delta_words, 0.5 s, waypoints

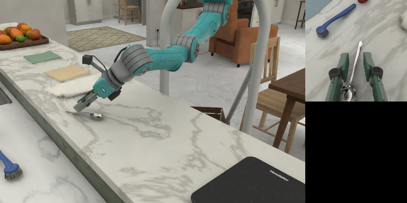R -223 392 783, -77 64 7, 9 0 100, 25. Camera 1479, 0 44 90, 100 0 0

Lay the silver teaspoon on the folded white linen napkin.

R left 6 down 18 tipaway 0
